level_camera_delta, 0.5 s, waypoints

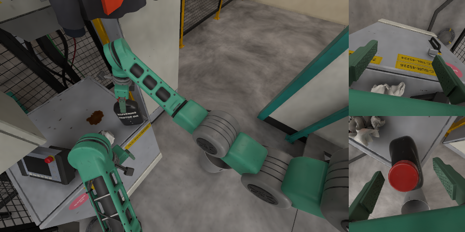R -234 496 376, -26 97 -3, -12 0 99, 92. L -220 593 99, 0 100 0, -62 0 -78, 104. Base. Head -52 59. Camera 1537, 0 86 51, 100 0 0

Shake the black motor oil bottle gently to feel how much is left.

R490539499500500500497 L500500500
